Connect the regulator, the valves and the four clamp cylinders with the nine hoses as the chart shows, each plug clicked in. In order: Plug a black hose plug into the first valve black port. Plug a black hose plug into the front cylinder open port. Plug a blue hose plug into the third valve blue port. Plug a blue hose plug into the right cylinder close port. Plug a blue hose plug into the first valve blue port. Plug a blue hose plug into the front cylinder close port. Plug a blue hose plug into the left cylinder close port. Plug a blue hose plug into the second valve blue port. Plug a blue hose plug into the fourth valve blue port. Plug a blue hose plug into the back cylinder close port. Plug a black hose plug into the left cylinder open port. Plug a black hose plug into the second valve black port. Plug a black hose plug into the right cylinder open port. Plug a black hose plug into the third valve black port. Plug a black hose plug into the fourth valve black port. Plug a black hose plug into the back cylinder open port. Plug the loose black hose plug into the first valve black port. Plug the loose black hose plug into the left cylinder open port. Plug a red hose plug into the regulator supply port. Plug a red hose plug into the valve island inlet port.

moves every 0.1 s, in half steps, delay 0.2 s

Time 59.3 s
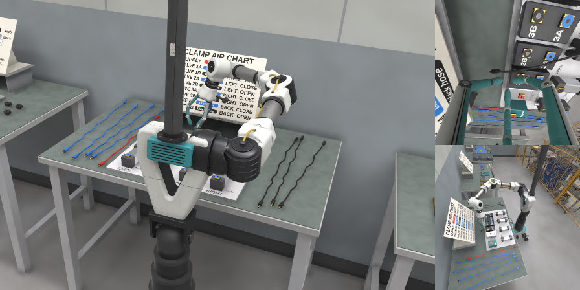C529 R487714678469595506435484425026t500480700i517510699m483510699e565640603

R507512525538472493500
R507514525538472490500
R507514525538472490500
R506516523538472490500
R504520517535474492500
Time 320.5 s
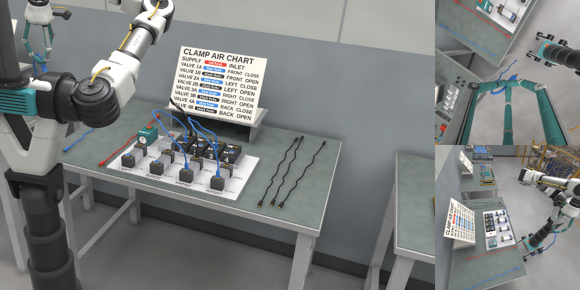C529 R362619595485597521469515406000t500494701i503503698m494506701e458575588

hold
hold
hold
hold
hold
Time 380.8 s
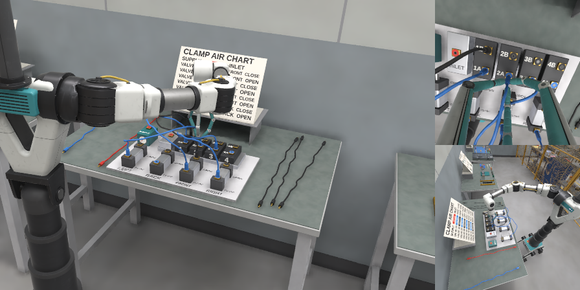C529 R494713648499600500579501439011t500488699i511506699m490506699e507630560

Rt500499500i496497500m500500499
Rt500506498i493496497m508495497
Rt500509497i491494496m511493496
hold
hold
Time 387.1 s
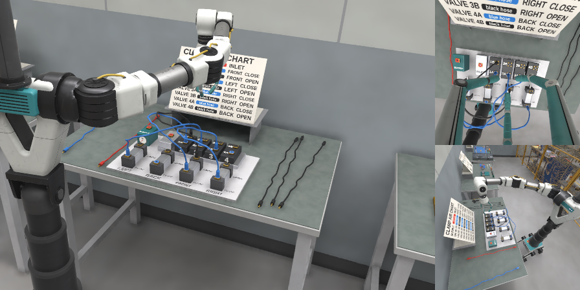C529 R496668661500600500574500433044t500472700i524514699m475514699e497609573

R406450499500542500500t500501500i499499500m501499500
R400448501500546500500t500505499i494497499m506496499
R400448501500548500500t500499501i503502501m498501501
R400452501500548500500i502501501m499501501
R399464499500548500500
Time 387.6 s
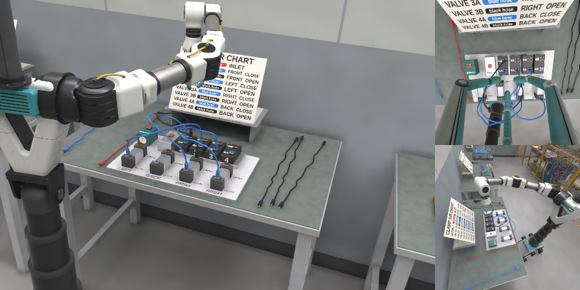C529 R482660661500600500558500418030t500478698i518511698m482510698e495607575

R399478499500548500500
R400496501500548500500
R401510498500548500500i499500500m501499500
R400522494500546500500t500505499i494496498m506496498
R399526489501546502500t500499500i499500500m501500500
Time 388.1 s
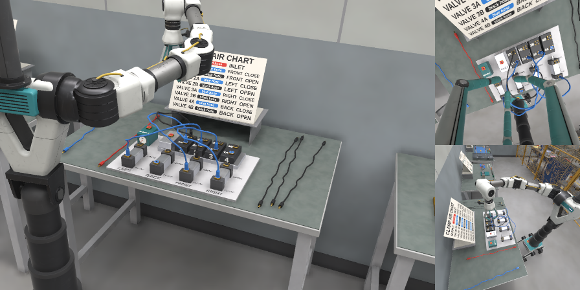C529 R462655662500600500527500404036t500476699i521512699m479512699e489605579

R396526489501548502500t500500501m498501501
R396524492501548502500t500499501i502501501m497502501
R393522492500548500500
R394520490500548500500
R394518490498548501500
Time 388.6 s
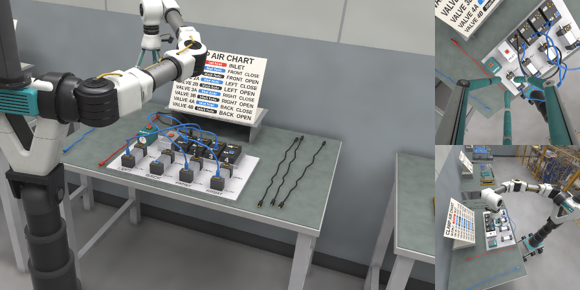C529 R442661661500600501493501400033t500477700i520512699m480512700e484608584

R396516492500548500500m501500500
R396518492500548500500
R398520492500546500500
R400522494500548500500
R401522498500548500500t500501500
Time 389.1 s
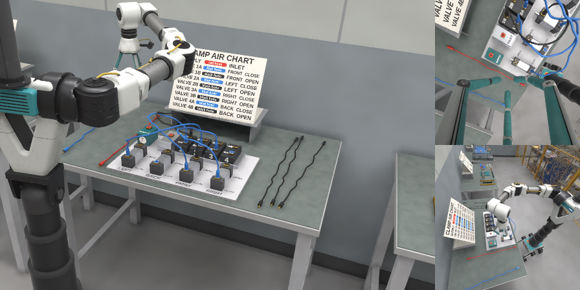C529 R420665660500600500460500408033t500477700i520511699m481512699e474610590

R399524496500548500500i499500500m500499500
R398528492501546502500
R402538490501548502500
R403548488501548502500
R410562491500548500500
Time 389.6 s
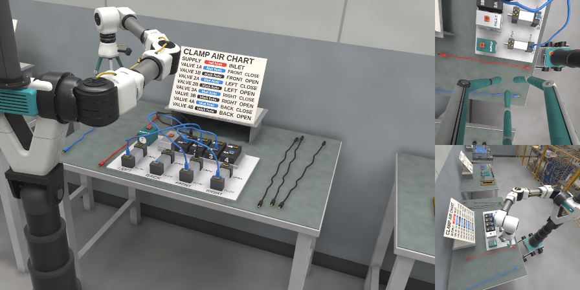C529 R400671659500600500432500427031t500478700i519511699m481511699e462613595

R413574491500546500500
R417580490500546500500
R420584487500548500500
R422582489501548502500
R423582490501548502500
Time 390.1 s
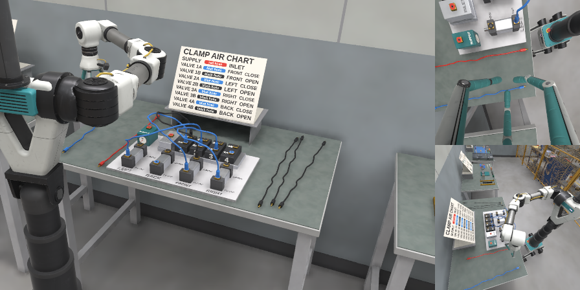C529 R384683657500600500413500450031t500478700i519511699m481511699e450619599

R422582493501548502500
R422582496500548500500
R421584495502548499500
R421584492502546499500
R424584489502544499500
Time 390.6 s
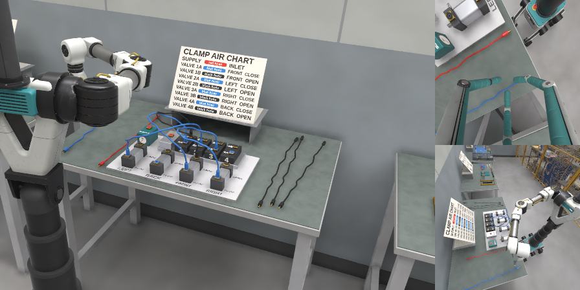C529 R367702656500600499401500486031t500478700i519511699m481511699e438628600

R433578490501538502500
R444572491501528502500
R454564494501518502500
R463558496
R469554497
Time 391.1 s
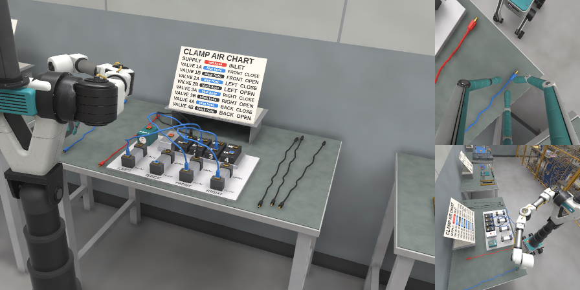C529 R353719655500600499401500514031t500478700i519511699m481511699e423637599

R477546498502502499500
R484534500
R492520499
hold
R499500498
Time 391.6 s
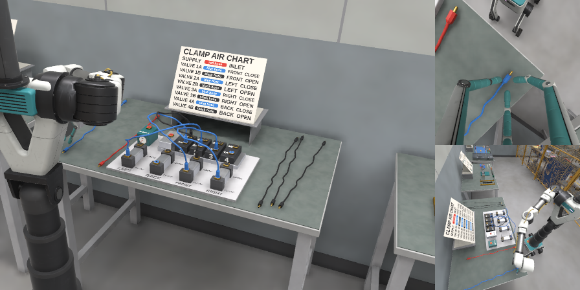C529 R348729655500600500401500517031t500478700i519511699m481511699e415641597

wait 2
R499504498
R499510498
R497520497
R497526497
R497532497
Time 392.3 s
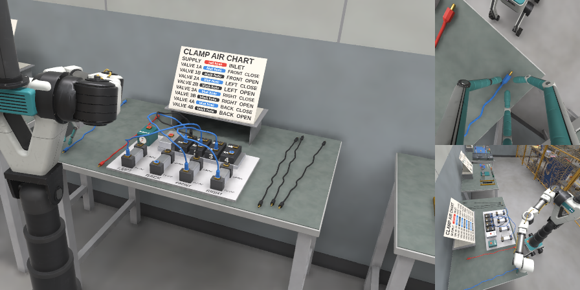C529 R347730655500600500401500517031t500478700i519511699m481511699e414642596

R497534497
R499530498
R499524498
hold
hold
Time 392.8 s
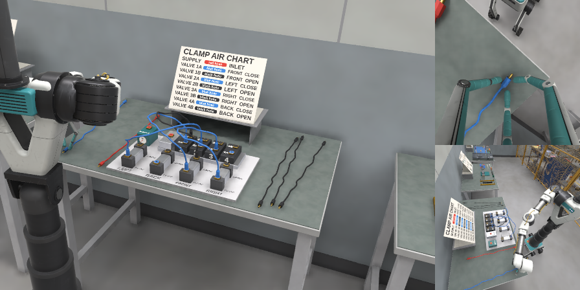C529 R347737655500600500401500517031t500478700i519511699m481511699e411645595

hold
Rt500503500i498499500m502499500
Rt500505500i496498500m504498500
Rt500501500i500499500m501500500
Rt500508497i491495497m509495497
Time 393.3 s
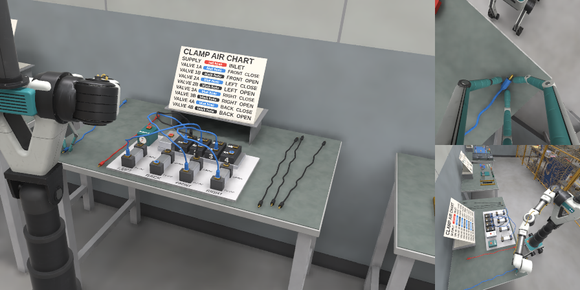C529 R347739655500600500401500517028t500480700i518511699m482510699e411646595

Rt500503500i499499500m502499500
Rt500504501i498499501m503499501
Rt500503499i496496499m503498499
Rt500514494i481488492m518489492
Rt500523489i470482484m529483485
